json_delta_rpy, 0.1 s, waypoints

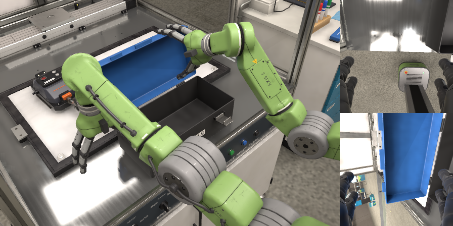R 770 -54 1263, 86 7 -50, -50 -4 -86, 126, tips 18 -75 146, 18 74 147, -18 74 147, -18 -74 146. L 675 281 1155, 0 0 -100, 0 -100 0, 126, tips 18 74 147, 18 -74 147, -18 -74 147, -18 74 147. Camera 127 485 1798, 57 -45 -69, -65 -76 -4

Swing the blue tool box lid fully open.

{"right": {"position": {"x": -0.9, "y": -0.9, "z": 1.1}, "thumb": {"thumb_x": 0.0, "thumb_y": -0.3, "thumb_z": -0.5}, "index": {"index_x": 0.0, "index_y": 0.2, "index_z": -0.1}, "middle": {"middle_x": 0.0, "middle_y": -0.6, "middle_z": -0.1}, "ring": {"ring_x": 0.0, "ring_y": 0.1, "ring_z": 0.1}}, "left": {"position": {"x": -1.1, "y": -0.1, "z": 0.4}, "rotation": {"roll": 0.1, "pitch": -0.1, "yaw": 0.0}}}
